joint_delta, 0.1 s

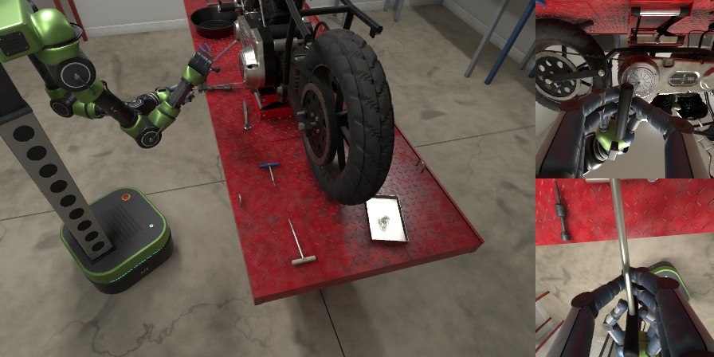R joints 8 19 115 50 -100 137, 572 -170 965, 13 22 -97, -48 -84 -26, 0, tips 0 -1 143, 12 4 146, -12 5 145. L joints -56 0 100 -89 -66 -14, 522 -148 955, 86 -50 0, 50 86 9, 15, tips 0 17 144, 12 -15 146, -12 -16 145. Torso joints 558. Base. Camera -165 -1317 1906, 47 46 -76, 72 -70 2

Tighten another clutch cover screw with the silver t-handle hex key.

Rt500509496i500493497m500493496 L500500500499500501515t500507501i500492500m500494501 B500500500
